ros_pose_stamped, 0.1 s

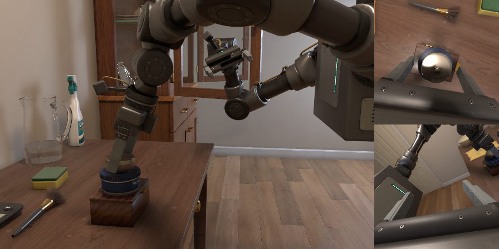R 393 -64 1066, -24 95 -19, 91 15 -39, 110. L 609 291 884, 35 2 -94, 6 -100 0, 95. Camera 357 969 1097, 16 -97 -19, -99 -16 -1
right_pose: {position: {x: 0.3933, y: -0.0641, z: 1.0656}, orientation: {x: -0.586, y: -0.500, z: -0.282, w: 0.572}}
right_gripper: {position: 0.1100}
left_pose: {position: {x: 0.6087, y: 0.2915, z: 0.8837}, orientation: {x: -0.983, y: -0.028, z: -0.179, w: 0.005}}
left_gripper: {position: 0.0949}

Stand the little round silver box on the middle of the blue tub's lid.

right_pose: {position: {x: 0.3931, y: -0.0641, z: 1.0658}, orientation: {x: -0.586, y: -0.500, z: -0.282, w: 0.572}}
left_pose: {position: {x: 0.6059, y: 0.2910, z: 0.9005}, orientation: {x: -0.984, y: -0.028, z: -0.178, w: 0.005}}
